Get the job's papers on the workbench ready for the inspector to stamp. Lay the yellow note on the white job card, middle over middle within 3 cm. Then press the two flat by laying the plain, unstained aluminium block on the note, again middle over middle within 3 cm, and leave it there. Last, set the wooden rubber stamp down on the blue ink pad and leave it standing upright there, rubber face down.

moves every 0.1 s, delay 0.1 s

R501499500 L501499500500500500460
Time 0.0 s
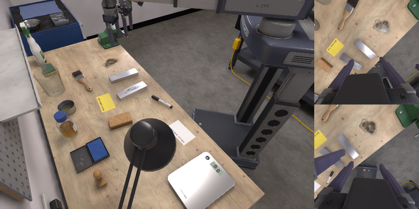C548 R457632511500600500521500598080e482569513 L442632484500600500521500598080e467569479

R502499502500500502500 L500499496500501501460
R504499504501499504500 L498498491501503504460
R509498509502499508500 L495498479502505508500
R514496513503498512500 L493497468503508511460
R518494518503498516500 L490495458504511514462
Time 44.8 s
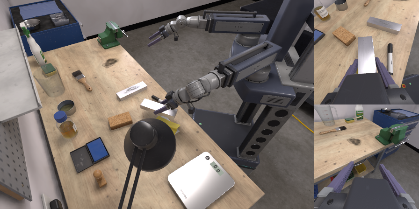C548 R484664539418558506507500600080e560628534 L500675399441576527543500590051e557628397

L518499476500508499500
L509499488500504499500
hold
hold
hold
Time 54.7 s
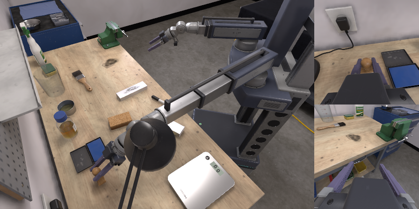C548 R484673539418558506507500600080e560636534 L438676319432562462451500587030e501636357

hold
hold
L499494504499500502500
L497491508498500504500
L494487519497500505500
L491487529496501505500
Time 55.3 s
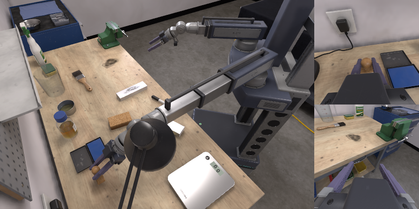C548 R484673539418557506507500600080e560637534 L437674320430560461451500587030e502637358

L487490542497501504500
L485494548
L484497552500501501500
L485499549500502500500
L488501541501502499500
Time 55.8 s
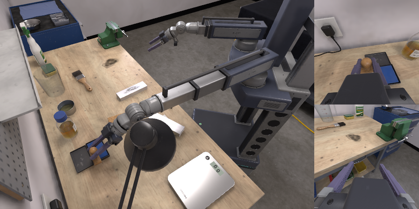C548 R484673539418557506507500600080e560637534 L431672340427555460452500588030e499637375

L492504530502501497500
L496507517503501496500
L499509508503501495500
L500507502502500495500
L501505500
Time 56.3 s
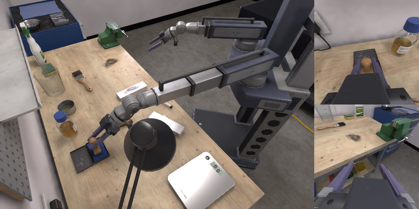C548 R484673539418557506507500600080e560637534 L428675350429560464454500589030e495637384

L501502501501500498500
hold
hold
hold
L500498500500500500535
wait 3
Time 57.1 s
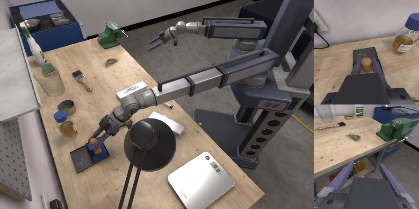C548 R484673539418557506507500600080e560637534 L428676350431562464454500589030e494637384

hold
hold
hold
hold
hold
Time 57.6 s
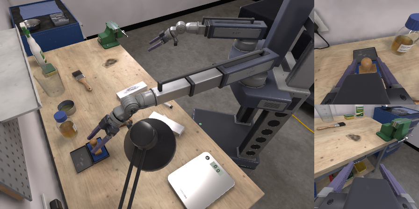C548 R484673539418557506507500600080e560637534 L428676350431562464454500589064e494637384

hold
L504498502
L510498506
L522498512
L534497519499500501500
L545496524
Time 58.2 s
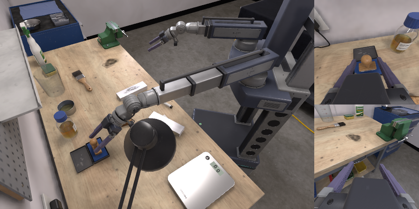C548 R484673539418557506507500600080e560637534 L431676352430562464454500589065e498637385

L551495527499500502500
L548495525
L537495520499500502500
R500499500 L522497513
L510498506
